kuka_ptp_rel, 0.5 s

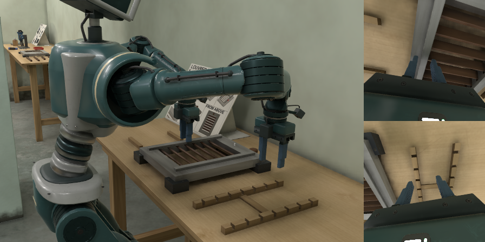R joints 112 55 -122 104 -81 73 -144, 451 -286 913, 0 0 -100, 14 -99 0, 58. L joints 98 33 -110 115 89 -73 81, 382 101 874, 0 0 -100, 0 -100 0, 33. Torso joints 368. Base. Camera -291 -1083 1344, 46 84 -29, 88 -48 1

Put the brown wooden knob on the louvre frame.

R: PTP_REL {A1 -3.46, A2 -13.79, A3 4.10, A4 -8.92, A5 3.76, A6 -0.04, A7 4.96}
R: GRIP(55.0)
L: PTP_REL {A1 2.64, A2 3.52, A3 1.86, A4 1.48, A5 2.91, A6 -2.62, A7 -2.59}
L: GRIP(48.9)
